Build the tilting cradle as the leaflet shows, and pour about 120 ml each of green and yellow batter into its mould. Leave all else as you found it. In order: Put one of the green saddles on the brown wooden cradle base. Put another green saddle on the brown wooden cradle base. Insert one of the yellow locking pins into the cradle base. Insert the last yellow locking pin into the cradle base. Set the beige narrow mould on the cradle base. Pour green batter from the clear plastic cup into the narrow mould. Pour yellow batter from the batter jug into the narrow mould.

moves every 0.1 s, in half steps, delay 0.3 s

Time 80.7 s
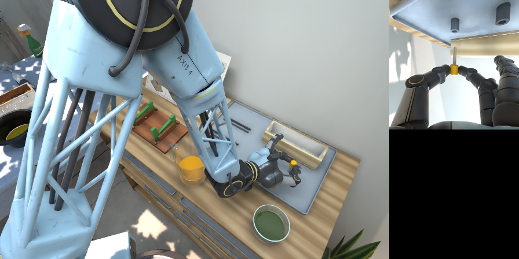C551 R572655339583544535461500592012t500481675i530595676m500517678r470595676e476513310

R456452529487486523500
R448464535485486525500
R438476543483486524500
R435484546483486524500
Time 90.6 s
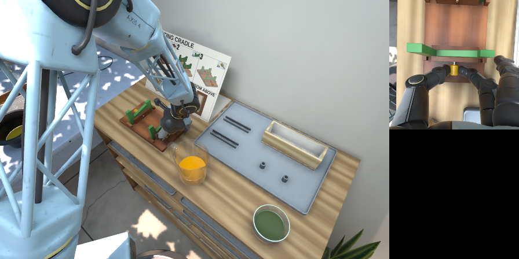C551 R466677393468591526564500577012t500481675i530595676m500517678r470595676e461515322

R497500503
hold
R498500501
hold
hold
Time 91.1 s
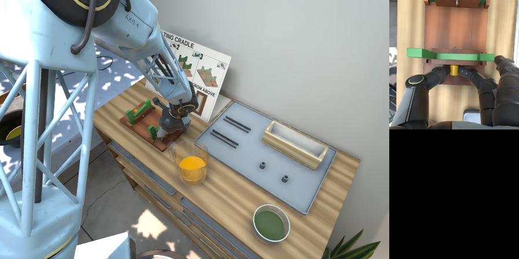C551 R465677394468591526564500577012t500481675i530595676m500517678r470595676e460515322

R497500503
R495500503
hold
hold
R498500499
R501500498
R503500497
R505500497
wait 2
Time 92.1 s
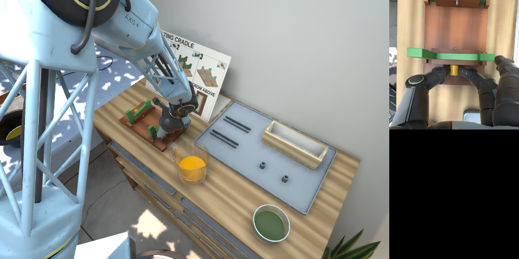C551 R465677394468591526564500577012t500481675i530595676m500517678r470595676e461515322

hold
R498500501
R495500503
R495500503
R495500503
hold
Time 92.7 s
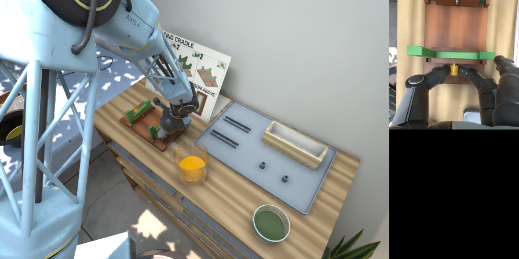C551 R465677394468591526564500577012t500481675i530595676m500517678r470595676e461515322

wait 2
Rt500513495m500478491
Rt500505499m500492498
Rt500499500m500500501
Rm500501500
Rt500499499
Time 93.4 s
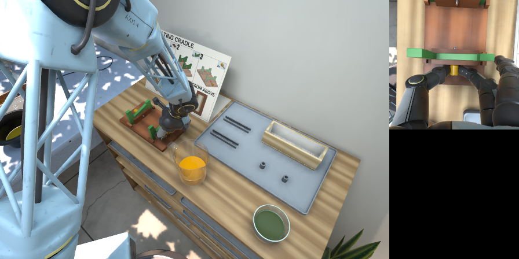C551 R465677394468591526564500577013t500481675i530595676m500517678r470595676e460515322

Rm500500499
Rt500497500m500502499
Rt500492500i500510495m500507499r500510495
Rt500490501i500517491m500508500r500517491
Rt500490501i500517490m500505500r500521487
